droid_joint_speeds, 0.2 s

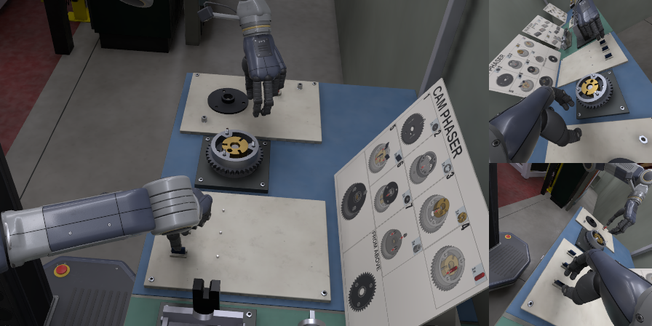R joints 76 59 -103 98 92 -68 -71, 370 -197 52, 0 0 -100, 0 100 0, 17, tips 15 31 125, 24 63 125, 6 63 125, -10 40 66, -21 39 60. L joints 54 46 -72 88 72 -75 -46, 483 149 92, 0 -3 -100, -37 93 -3, 46, tips 15 -19 125, 24 -80 126, 6 -80 125, -10 -40 66, -21 -39 60. Torso joints 705. Base. Camera 487 -793 802, -1 73 -69, 100 6 4

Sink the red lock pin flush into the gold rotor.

[0.00, 0.00, 0.00, -0.01, 0.00, 0.00, -0.01, 0.83, 0.000, 0.000, 0.000, 0.000, 0.000, 0.000, 0.000, 0.000, 0.000, 0.000, 0.000, 0.000, 0.000, 0.000, 0.000, 0.56, -0.19, -0.01, 0.00, -0.43, 0.32, 0.48, 0.70, 0.000, -0.024, 0.000, -0.001, 0.041, 0.000, 0.000, 0.037, 0.000, 0.000, 0.000, 0.000, 0.000, 0.000, 0.000, 0.002, 0.000, 0.000, 0.00]
